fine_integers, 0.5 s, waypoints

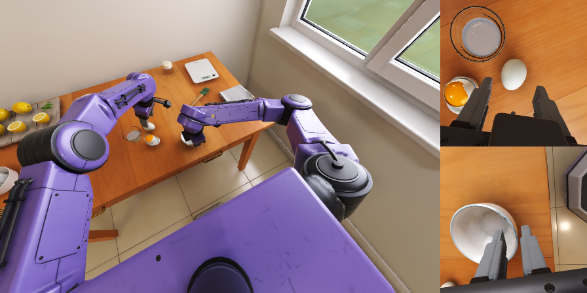R 450 -94 828, 19 0 -98, -98 1 -19, 22. L 660 62 842, 18 26 -95, 82 -58 0, 58. Camera 108 -31 1389, 42 -23 -88, -47 -88 0
45037,-9437,82752,-21144,21269,-2055,2229,65983,6152,84243,-26261,-13630,-4314,5776

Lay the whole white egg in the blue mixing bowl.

48664,-18375,85972,-21204,21207,-1958,2529,66997,7488,78413,-25905,-13458,-5022,5276
